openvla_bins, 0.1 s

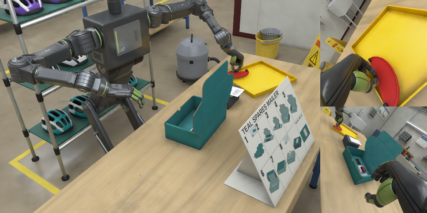R -109 -3 1332, 40 73 56, 90 -44 -8, 42, tips 15 18 124, 20 75 125, 4 75 125, -13 76 122, -27 78 109. L 423 -207 1858, -4 85 53, -96 12 -26, 0, tips 15 -41 124, 16 -62 125, 7 -44 71, -10 -40 63, -21 -39 56. Base. Camera 1768, -7 -83 -55

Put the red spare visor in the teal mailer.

128 128 128 128 128 128 112 128 128 128 128 128 128 128 128 128 128 128 128 128 128 128 128 126 127 128 128 128 0 128 128 128 128 128 128 128 128 127 128 128 127 128 128 128 128 128 128
